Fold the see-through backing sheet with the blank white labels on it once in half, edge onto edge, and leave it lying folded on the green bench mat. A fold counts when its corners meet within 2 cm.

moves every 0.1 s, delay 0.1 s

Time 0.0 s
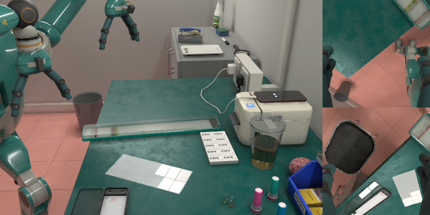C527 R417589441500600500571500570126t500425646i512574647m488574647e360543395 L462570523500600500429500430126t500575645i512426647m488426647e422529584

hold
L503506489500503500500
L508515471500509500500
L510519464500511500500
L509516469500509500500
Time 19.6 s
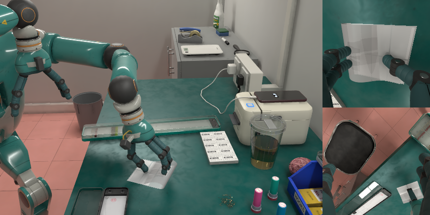C527 R417589441500600500571500570126t500425646i512574647m488574647e360543395 L489633423518598492411519541048t500519645i512454646m488454647e461578501

L503505499505500512500
L502505499505500511500
L502505499505500509500
L501505499504500507500
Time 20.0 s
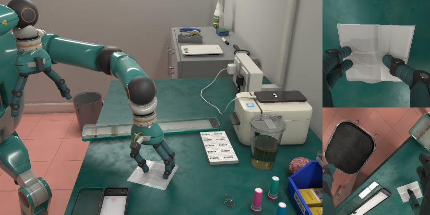C527 R417589441500600500571500570126t500425646i512574647m488574647e360543395 L489634422504600499409504542047t500518645i512454646m488454647e457578492

L501505500503500506500
L500505500502500504500
L500505500501500503500
hold
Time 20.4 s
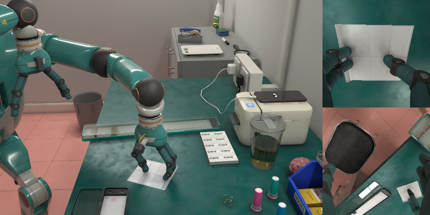C527 R417589441500600500571500570126t500425646i512574647m488574647e360543395 L490634422498600501409498542048t500520646i512455646m488455646e455577487

hold
L500496500t500506500i500510501m500510501
L499490500t500522499i500506500m500506500
L497480501t500529499i500496500m500495500
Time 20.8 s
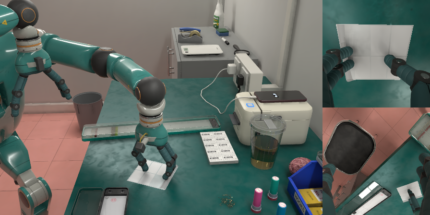C527 R417589441500600500571500570126t500425646i512574647m488574647e360543395 L490632422498600502409497542050t500527646i512460647m488461647e455576487

L496472502t500532499i500482500m500482500
L494464503t500530500i500477501m500474500
L491459503t500527500i500473500m500476500
L490459505t500519499m500485500
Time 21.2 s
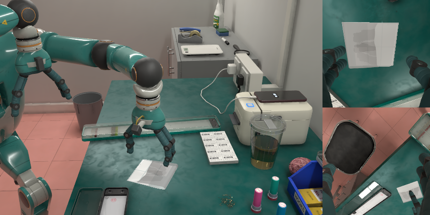C527 R417589441500600500571500570126t500425646i512574647m488574647e360543395 L487617423497600501409497542113t500566646i512436648m488436647e456569489

L489463505t500508499m500490499
L493478503t500503499
L498493501
Lt500501500
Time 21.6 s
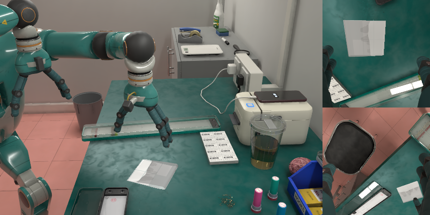C527 R417589441500600500571500570126t500425646i512574647m488574647e360543395 L484607425497600502409497542126t500575645i512426647m488426647e457564491

hold
hold
hold
hold
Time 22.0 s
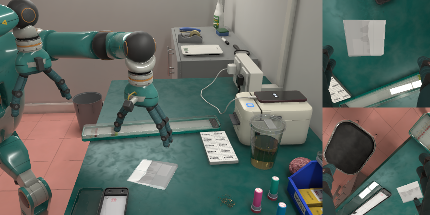C527 R417589441500600500571500570126t500425646i512574647m488574647e360543395 L484607425497600502409497542126t500576645i512426647m488426647e457564491

hold
hold
hold
hold
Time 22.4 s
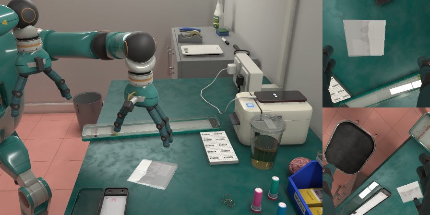C527 R417589441500600500571500570126t500425646i512574647m488574647e360543395 L484607425497600502409497542126t500576645i512426647m488426647e457564491

done
